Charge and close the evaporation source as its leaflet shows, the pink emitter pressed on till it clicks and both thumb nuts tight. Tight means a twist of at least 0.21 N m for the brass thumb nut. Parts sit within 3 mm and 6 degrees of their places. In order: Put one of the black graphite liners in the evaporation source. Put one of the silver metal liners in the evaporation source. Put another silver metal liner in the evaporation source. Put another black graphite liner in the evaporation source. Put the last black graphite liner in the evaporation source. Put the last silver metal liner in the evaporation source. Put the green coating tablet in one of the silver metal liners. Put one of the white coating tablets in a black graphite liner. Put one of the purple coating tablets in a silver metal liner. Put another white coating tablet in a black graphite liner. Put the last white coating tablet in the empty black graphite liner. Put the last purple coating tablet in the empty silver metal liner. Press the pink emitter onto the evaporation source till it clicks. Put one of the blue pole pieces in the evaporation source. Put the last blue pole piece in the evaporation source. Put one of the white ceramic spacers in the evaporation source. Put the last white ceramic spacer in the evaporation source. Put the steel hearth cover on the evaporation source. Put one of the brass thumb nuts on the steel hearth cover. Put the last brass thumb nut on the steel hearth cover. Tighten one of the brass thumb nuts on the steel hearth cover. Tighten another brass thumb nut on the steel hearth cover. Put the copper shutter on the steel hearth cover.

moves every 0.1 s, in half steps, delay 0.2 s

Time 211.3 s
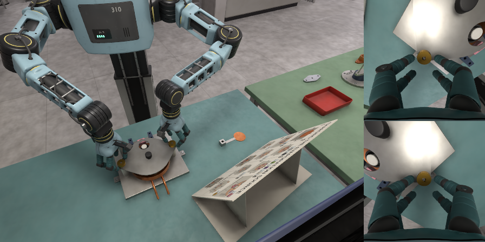C546 R438651348500600500486500401037t519474631i519527631m481526631r481474631e379570391 L488651373500600500402500521037t518526631i519474631m481474631r481526631e538584430

R506498481498352501500 L475500495500346500500e481514485
R511498483498352501500 L477498489499344498500
R515498486498352501500 L481498485499344498500
R518500491500354500500 L484498481499344498500
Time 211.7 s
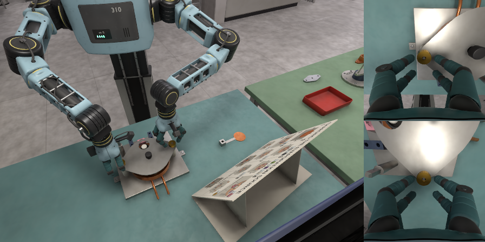C546 R439651345500600500563500423037t519474631i519527631m481526631r481474631e382572392 L484651372500600501420500439036t518526631i519474631m481474631r481526631e535587428

R518498495500354500500e537512510 L490498480498344501500
R520500499500354500500e539510511 L494500479498346501500
R520498503498354501500 L501500479500346500500
R520498508498354501500 L505500479499346498500
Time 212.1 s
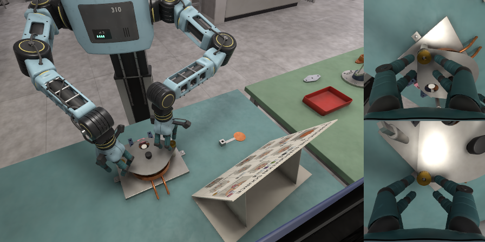C546 R442651343500600500600500493037t519474631i519527631m481526631r481474631e388575394 L482651369500600500495500400037t518526631i519474631m481474631r481526631e532589427

R518498513498354501500 L509500482499344498500
R516500519500354500500 L512502485499344498500
R513502520500354500500e506500504 L516502487500344500500
R509502522500354500500 L521502492500346500500
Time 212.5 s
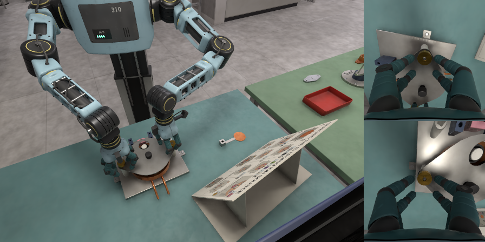C546 R445651344500600500573500568037t519474631i519527631m481526631r481474631e390576395 L484651365500600500573500432037t518526631i519474631m481474631r481526631e530592426

R504502525498354501500 L523500497500346500500
R500500527500354500500 L523500502499350498500
R495500525500354500500e478496496 L518498504499374498500
R489498523500358500500e478494493 L512498505499404498500
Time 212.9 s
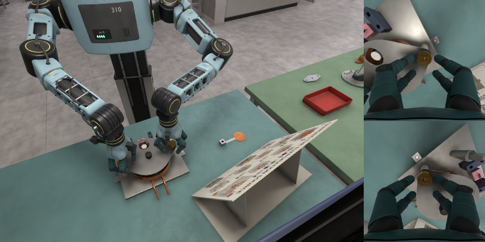C546 R447652348500600500489500599037t519474631i519527631m481526631r481474631e389575394 L488652364500600500598500521037t518526631i519474631m481474631r481526631e530595428

R488498520500380500500 L507498505500442500500
R489498514500408500500
R492498511500444500500
R495498507500472500500
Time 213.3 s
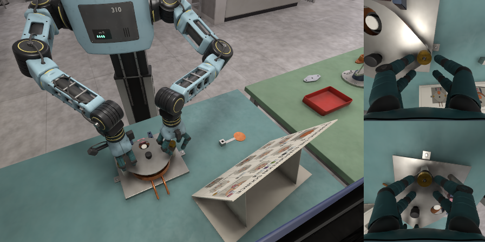C546 R446652351500600499435500576037t519474631i519527631m481526631r481474631e385574393 L489652365500600501586500551036t518526631i519474631m481474631r481526631e531596429

L496498502
hold
hold
hold
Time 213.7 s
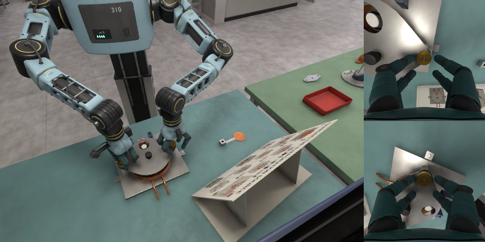C546 R445652351500600500426500568037t519474631i519527631m481526631r481474631e384574393 L489652365500600501585500552036t518526631i519474631m481474631r481526631e531596429

hold
R498498501500502500500t500507500i500494500m500494500r500505500 L496500502499502498500t500495500i500506500m500506500r500494500
R498498501500506500500t500504499i500496499m500496499r500503499 L496500502499506498500t500489500i500512500m500511500r500489500
R498498501500508500500t500511496i500484495m500484495r500516495 L496500502500508500500t500496500i500503500m500502500r500497499
R498498501500512500500t500505500i500495500m500495500r500504500 L496498502500512500500t500494498i500510497m500510497r500489496
R502498499500528500500t500498501i500502501 L493498499500528500500t500486494i500523490m500522490r500478490
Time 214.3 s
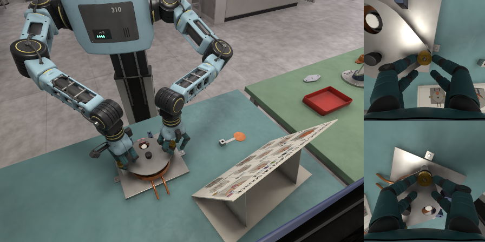C546 R446652351500600500428500570023t519481630i519520630m481517629r481483629e384575393 L489652365500600500587500550025t518521631i519479631m481481631r481519631e531596429

R503498496500550500500m500500502r500499502 L490498498500550500500t500477489i500535481m500533481r500467482
R504500491499582498500m500498501r500502501 L484498499500586500500i500534481m500526485
R504500487499612498500r500503501e528502506 L479498499500618500500t500476489i500535480m500521487r500479487
R503500483499632498500t500505499i500492498m500494498r500505499 L475498504500640500500
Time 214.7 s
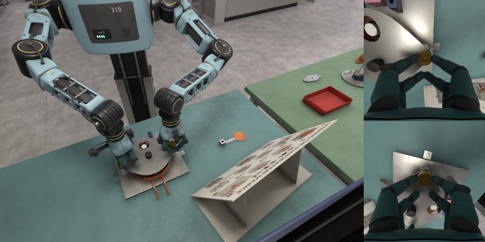C546 R446652350500600500453500589029t519478631i519523631m481515631r481483631e386575393 L488652364500600500598500519021t518518630i519482630m481495626r481505625e530595428

R499498480500642500500t500516495i500477492m500480491r500519492 L474498506500650500500
R494498480500646500500t500524490i500466483m500469482r500530483 L475498513500654500500
R490498480500646500500t500523489i500464480m500472482r500528482 L477498516500656500500
R486498482499646498500t500524489i500463480r500524484e513500503 L481498521500656500500
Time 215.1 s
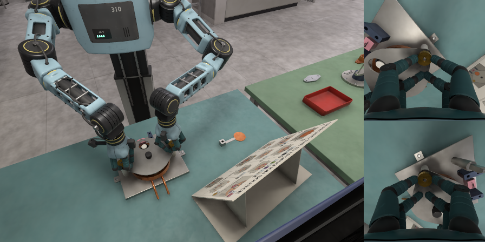C546 R447652347500600500520500598022t519482630i519520631m481504627r481494627e390576394 L484652365500600500586500450021t518519630i519482630m481495626r481505626e530593426

R484496486497646499500t500523490i500464481m500478486r500523486 L485498523500656500500
R479496490497646499500t499522490i500465481 L491498527500656500500
R478498493500646500500i500466482r500522486 L496498527500656500500
R476498497500646500500 L502498526500656500500
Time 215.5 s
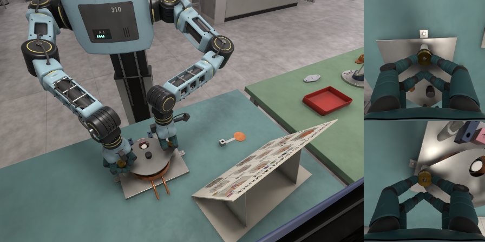C546 R445652344500600499585500552021t519482630i519519631m481504627r481494627e390576394 L482652368500600500517500401021t518518630i519482630m481495626r481505626e531591426

R476498501500648500500t500522491i500467483m500479487r500521487e482496496 L506498526502656499500
R476498506499648498500t500521491m500480487e475490490 L512498523502656499500
R476498510499648498500e472488489 L516498519502656499500
R478498514499646498500i500469484m500480488r500520488e471486492 L519498515500656500500
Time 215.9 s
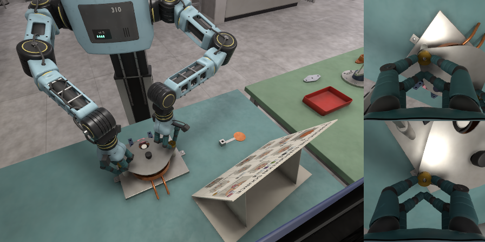C546 R441652343500600499596500473021t518482630i519519630m481504627r481494627e386575393 L483652372500600500435500424021t518518630i519482630m481495626r481505626e534588428

R480498519501646497500e473488491 L521498510500656500500
R486498521501646497500e477486494 L522498504500656500500
R489498522499648498500e484484495 L522498500500656500500
R494498523500648500500 L521498494502656499500
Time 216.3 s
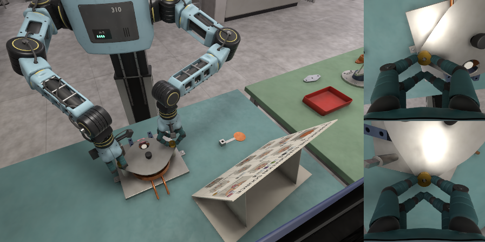C546 R438652346500600499546499411021t518482630i519519630m481504627r481494627e381572392 L487652373500600500400500501021t518518630i519481630m481495626r481505626e537585430

R498498523500648500500t501521491i500470485m500481488r500519488 L519498488502656499500
R503498523501648497500 L515498486500656500500
R506498521499648498500e502490499 L511498481500656500500
R512498519499646498500e509492500 L507498478500656500500
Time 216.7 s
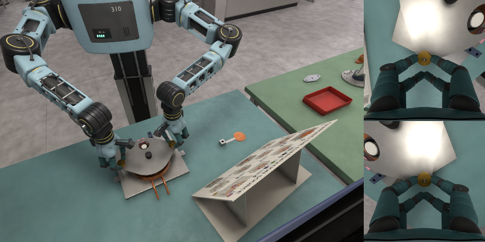C546 R438652350500600499466499406021t519482630i519519631m481504627r481494627e379570391 L490652372500600500436500577021t518518630i519481630m481495626r481505626e538582429

R515498517500646500500e517492503 L503498479500652500500
R518498513499646498500e521492503 L497498481500628500500
R518498509499644498500e524494503 L495498487500596500500
R516498505499622498500m500482488r500519489 L496498493500558500500
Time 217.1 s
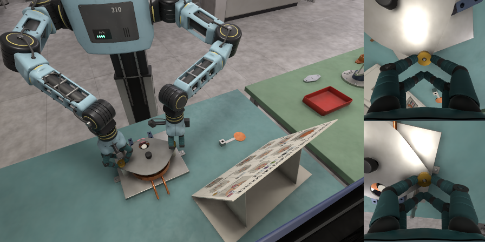C546 R441652352500600499408500460021t519482630i519519631m481504627r481494627e381568391 L491652368500600500514500599021t518518630i519481630m481495626r481505626e537581428

R513498503500592500500
R507498501500556500500t500520492m500482489
R501498502500528500500
Rt499518493i499473488m500485491r500516491
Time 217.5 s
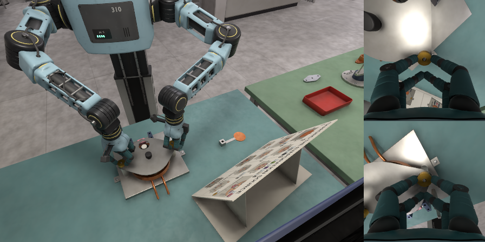C546 R443652352500600500401500517021t519482630i519519631m481504627r481493628e384568392 L491652367500600500538500592021t518518630i519481630m481495626r481505626e536581427

Rt500512496i499482493m500493496r500507496
Rt500509497i499486495m500497498r500504498
hold
Rt500505499i500493498m500498499r500503499 Lt500488496i500520492m500511494r500489494
R496498502500496500500t500501500i500499500m500499500r500501500 L499498503500496500500t500501500i500501500m500499500r500499500
R496498502500492500500t500498500i500502500m500501500r500498500 L499496503500492500500t500502500i500498500m500498500r500502500
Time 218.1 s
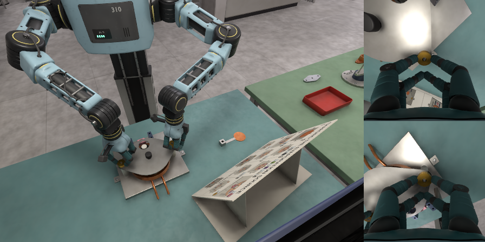C546 R443652352500600500402500522022t519481631i519519631m481505627r481493628e384568392 L491652367500600500539500592021t518518630i519481630m481494626r481505626e536581427

R496498502500488500500t500496500i500504500m500503500r500496500 L499498503500490500500t500504500i500496500m500497500r500504500
R495496503500478500500t500493499i500508499m500514501r500488501 L498496505499478498500t500506500i500494500m500490502r500512502
R491496505500460500500t500494500i500506500m500516502r500486502 L500496509499460498500t500506500m500487503r500514503
R486496503500432500500t500498500i500502500m500515502r500488502 L498494514500430500500t500502501i500497500m500487504r500514504
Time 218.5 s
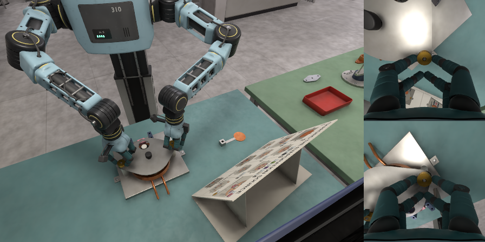C546 R443652352500600500401500517029t519478631i519523631m481507628r481490628e383568392 L491652367500600500535500594028t518522630i519478631m481491626r481508626e536581427

R480496501500400500500m500509502r500492501e483502497 L498496519500396500500m500490503r500510503
R479498497500376500500m500505501r500495501e481504498 L494498523500370500500
R478498493500362500500m500503501e486504498 L490498525500354500500m500496501r500504501
R481498489500358500500e488510499 L487498522500348500500
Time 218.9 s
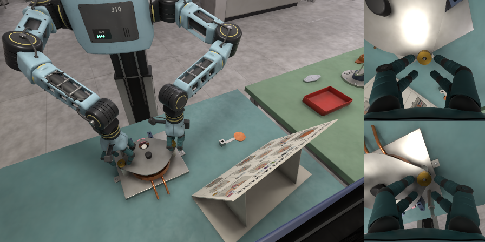C546 R441652352500600499403499477036t519474631i519526631m481523630r481476630e381568391 L491652369500600500494500600035t518526631i519474631m481477631r481523630e538582429

R481498485500356500500e493512499 L484498522500346500500t500501500
R485498483500354500500e502512499 L480498517500344500500
R490498480500354500500 L475498513500344500500
R494498479500354500500 L474500506500344500500e488510490
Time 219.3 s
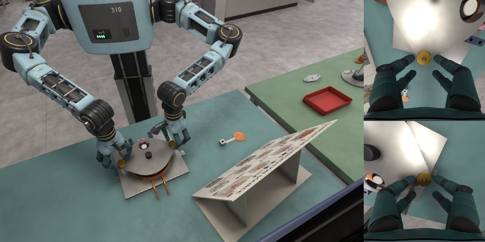C546 R438652350500600500457500410036t519474631i519526631m481525631r481474631e379569391 L489651373500600500415500552036t518526631i519474631m481474631r481526631e538583430

R498500479500354500500 L474498502500344500500
R503500480498354501500 L474500498500344500500
R509498482498354501500e530516507 L476498492500344500500
R512498485498354501500e538512508 L478500489499344498500
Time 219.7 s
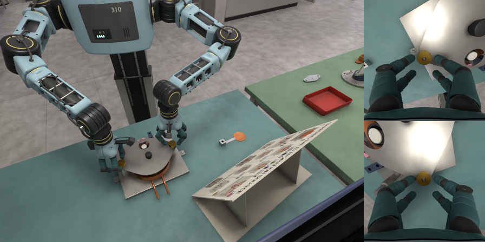C546 R438652346500600500537500407036t519474631i519526631m481525631r481474631e381572392 L485651373500600500405500468036t518526631i519474631m481474631r481526631e536585429

R517498489500354500500 L483498484499344498500
R519498493498352501500 L486500482499346498500
R519500497498352501500 L491498478500346500500
R521500501498354501500 L495498478500346500500
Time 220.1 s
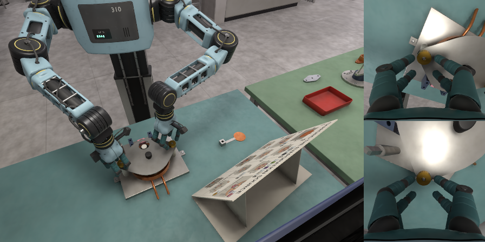C546 R440651344500600500589500454036t519474631i519526631m481525631r481474631e386574393 L483652371500600500454500411036t518526631i519474631m481474631r481526631e533588427

R521498505500354500500 L503500479500344500500
R520498512500354500500e526504507 L507500478497344499500
R517500516498354501500 L511502483499344498500
R514500520498354501500 L515502486499344498500
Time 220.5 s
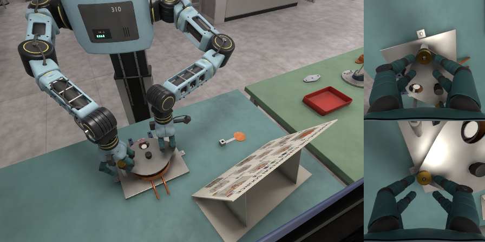C546 R444652343500600500594500534036t519474631i519526631m481525631r481474631e390576395 L482652367500600501538501407036t518526631i519474631m481474631r481526631e531591426

R509502522498354501500 L520500490500344500500
R506502524500354500500e495500498 L521500496500344500500
R501500524500354500500e489496497 L522500500499346498500
R498500526500354500500e486496494 L520500503499360498500
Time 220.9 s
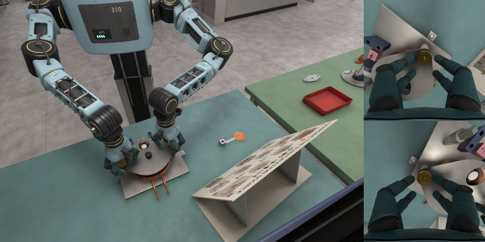C546 R447652346500600499530501596036t519474631i519526631m481525631r481474631e390576394 L486652364500600500598500480036t518526631i519474631m481474631r481526631e530594427

R493500526500354500500e481496494 L516498505497388499500
R489498523500368500500 L510498506500424500500
R489498517500394500500 L505498504500458500500
R490498512500426500500
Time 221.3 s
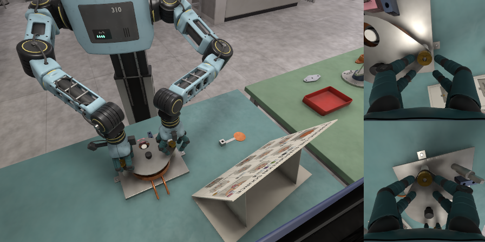C546 R447652350500600500460500592036t519474631i519526631m481525631r481474631e386575393 L489652364500600500591500542036t518526631i519474631m481474631r481526631e531595429

hold
R496498505500482500500
hold
hold
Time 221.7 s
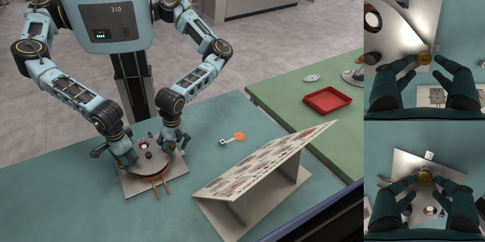C546 R446652351500600500427500568036t519474631i519526631m481525631r481474631e384575393 L489652365500600500585500553036t518526631i519474631m481474631r481526631e531596429

hold
R496498502500504500500t500505500i500494500m500494500r500505500 L496498502500504500500t500494500i500505500m500506500r500494500
R496498502500506500500t500503500i500497500m500497500r500503500 L496498502500506500500t500496499i500503499m500504499r500497499
R496498502500508500500t500510498i500485496m500485496r500515496 L495498503500508500500t500490497i500516495m500516495r500484495
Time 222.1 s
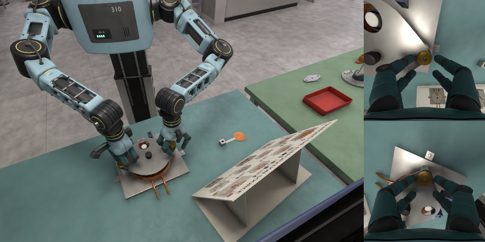C546 R446652351500600500426500568033t519475631i519525631m481524631r481475631e384575393 L489652365500600500585500552034t518525631i519475631m481475631r481525631e531596429

R499498503500512500500t500504500i500495500m500495500r500504500 L495498503500512500500t500496500i500504500m500505500r500496500
R500498500500528500500t500501501i500501501m500497501r500503501 L494496501500528500500t500502501i500497501r500498501
R503498496500550500500t500498501m500499502r500501502 L490496498500550500500m500500502r500500502
R504500491500582500500i500501500r500503501 L484498499500586500500r500498501
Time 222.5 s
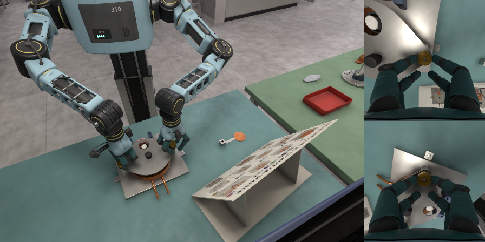C546 R446652351500600500432500573026t519480631i519521631m481516630r481483630e385575393 L489652365500600500589500546026t518521631i519479630m481484630r481517630e531595429

R504500487500612500500t500510497i500485495m500488495r500511496e529504508 L479500499500618500500t500490497i500515496m500513495r500488496
R503498483499632498500t500520492i500471487m500475487r500524487e530502505 L474498502500640500500t500480493i500529488m500525487r500475488
R499498480497642499500t500526488i500462479m500468479r500532480e523502506 L474498506500650500500t500501501i500500501m500499501r500501501
R494498480497646499500i500464480m500477485r500523485e519504506 L474498511498654501500t500493498i500511497m500504499r500495499
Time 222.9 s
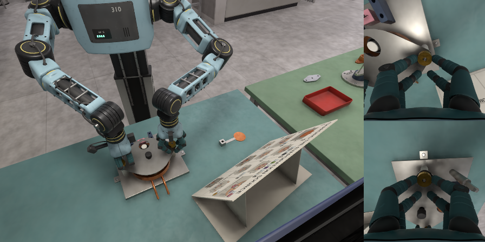C546 R447652349500600500479500598022t519482631i519519631m481506627r481493627e388575394 L486652364500600501600500491022t518520630i519482630m481494627r481507627e530594427

R490496480500646500500i500464480e520506508 L477498516500656500500t500483493i500524489m500517491r500483491
R486496482500646500500r500522486e515502508 L481498521500656500500t500475488i500534481m500527482r500472481
R483498484500646500500t500523490i500465481m500479487r500521487 L485498523500658500500r500475482
R478496489499648498500 L490498525500656500500t500476489i500534481m500525483r500474482
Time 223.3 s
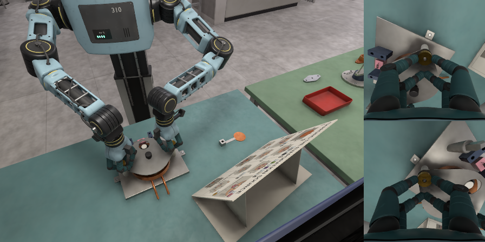C546 R446652345500600500557500582020t519482630i519519631m481504626r481494627e390576395 L483652366500600500557500418021t518519630i519482630m481495627r481505628e530592426

R476496492499648498500 L496498527500656500500
R474498498499648498500 L500498527500656500500
R474498502500646500500t500522490i500466482m500480488r500520488e481492494 L504498525500656500500
R474498506500646500500e478486493 L509498522500656500500
